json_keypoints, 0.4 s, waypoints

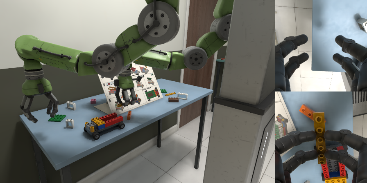R 381 75 82, -1 0 -100, -98 19 0, 10, tips 18 -14 130, 18 12 130, -18 13 130, -18 -13 130. L 468 425 112, 0 0 -100, 5 -100 0, 45, tips 19 31 147, 18 -30 147, -18 -31 147, -18 30 147. Base. Camera -237 587 413, 69 -66 -31, -69 -72 0
{"right": {"points": [381.6, 75.3, 202.4, 396.0, 71.8, 82.4, 366.0, 77.7, 82.5], "thumb": [18.4, -14.3, 129.6], "index": [18.4, 12.2, 129.6], "middle": [-18.4, 13.1, 129.7], "ring": [-18.4, -12.9, 129.8]}, "left": {"points": [468.2, 424.5, 232.2, 469.6, 392.1, 112.2, 466.5, 457.3, 112.3], "thumb": [18.6, 30.8, 146.6], "index": [18.4, -30.4, 146.9], "middle": [-18.4, -30.9, 146.6], "ring": [-18.4, 30.5, 146.7]}, "base": [0.0, 0.0, 0.000]}

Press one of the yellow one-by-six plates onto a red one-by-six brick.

{"right": {"points": [386.1, 130.0, 197.7, 400.6, 129.5, 77.8, 372.2, 131.3, 77.7], "thumb": [18.4, -13.4, 129.0], "index": [18.4, 11.1, 129.3], "middle": [-18.4, 9.9, 127.7], "ring": [-18.4, -9.0, 127.8]}, "left": {"points": [468.3, 424.6, 232.1, 469.7, 391.9, 112.1, 466.6, 457.5, 112.1], "thumb": [18.6, 31.4, 146.5], "index": [18.4, -30.6, 146.9], "middle": [-18.4, -31.4, 146.6]}, "base": [0.2, 0.0, 0.000]}
